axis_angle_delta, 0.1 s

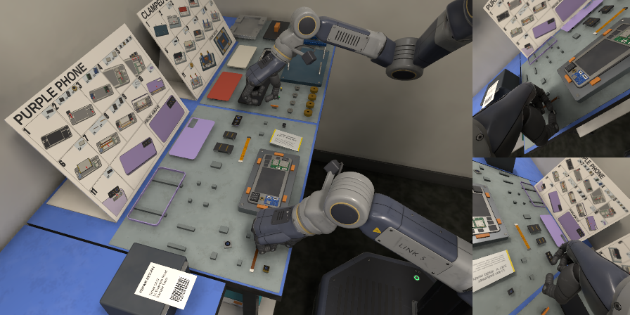R 531 -227 68, 0 0 -100, 84 55 0, 9, tips 17 30 107, 18 65 108, 7 43 74, -10 40 66, -21 39 60. L 402 161 6, 0 0 -100, -100 0 0, 0, tips 18 -35 106, 19 -55 108, 6 -43 70, -10 -40 62, -21 -39 56. Base. Camera 346 537 636, 23 -67 -71, -95 -30 -3

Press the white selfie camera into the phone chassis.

right position: 0.0 0.0 0.0; gripper: 1.0; thumb: 0.0 0.1 0.0; index: 0.0 0.0 0.0; middle: 0.0 0.0 0.0; ring: 0.0 0.0 0.0; little: -0.1 0.0 -0.1
left position: 0.0 -0.2 0.9; thumb: 0.1 -0.4 -0.2; index: 0.1 0.4 -0.2; middle: 0.0 0.0 -0.3; ring: 0.0 0.0 -0.3; little: 0.1 -0.1 -0.1
base: 0.0 0.0 0.0
